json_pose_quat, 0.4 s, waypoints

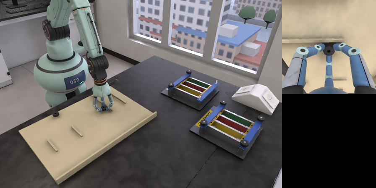R 441 -63 28, 1 0 -100, 83 -56 0, 26, tips 0 -21 147, 18 11 147, -18 11 146. Base. Camera 1169 -585 733, -55 61 -58, 74 67 0
{"arm": {"position": [0.441, -0.063, 0.028], "rotation": [0.001, -0.882, -0.471, -0.003], "gripper": 0.026, "thumb": [0.000, -0.021, 0.147], "index": [0.018, 0.011, 0.147], "middle": [-0.018, 0.011, 0.146]}, "base": [0.000, 0.000, 0.000]}

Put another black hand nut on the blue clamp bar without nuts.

{"arm": {"position": [0.441, -0.067, 0.076], "rotation": [0.000, -0.876, -0.482, -0.001], "gripper": 0.011, "thumb": [0.000, -0.013, 0.144], "index": [0.008, 0.003, 0.142], "middle": [-0.010, 0.006, 0.143]}}
